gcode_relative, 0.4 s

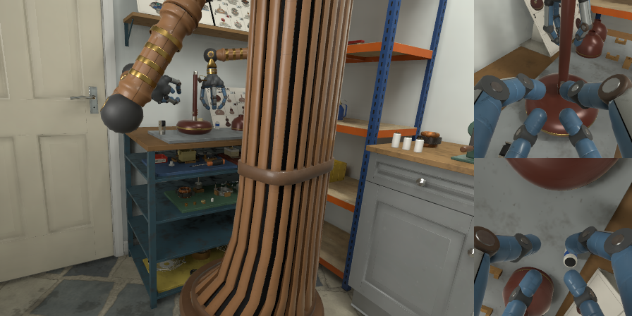R 615 -311 1004, -14 -2 -99, 79 -61 -10, 46, tips 0 -33 179, 33 0 179, 0 32 179, -32 0 179. L 562 0 1067, 31 -91 -29, -60 -42 68, 29, tips 0 24 179, 25 0 179, 0 -24 179, -24 0 179. Base. Camera -639 834 1123, 66 -71 -24, -73 -69 6

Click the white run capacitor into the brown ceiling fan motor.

T1 G91 G1 X3.7 Y-19.5 Z-1.2 A-14.9 B-8.7 C22.4 S45.3
T2 G91 G1 X0.0 Y0.0 Z0.0 A0.0 B0.0 C0.0 S29.0
